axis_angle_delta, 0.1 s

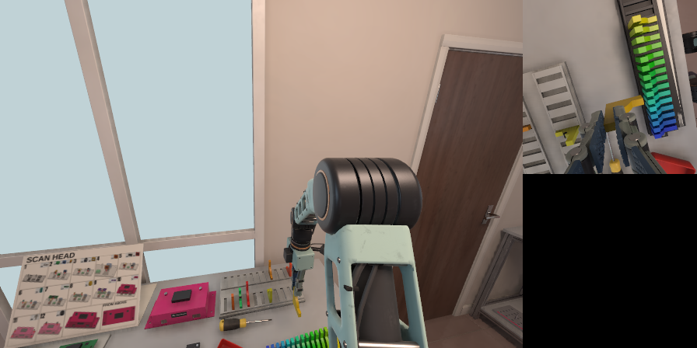R 466 -99 193, 1 0 -100, -100 0 -1, 13. Base. Camera 11 117 756, 94 -18 -28, -19 -98 0

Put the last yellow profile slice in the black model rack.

position: -2.3 -4.0 0.0; rotation: -0.46 0.68 -0.58 0.9; gripper: 0.8
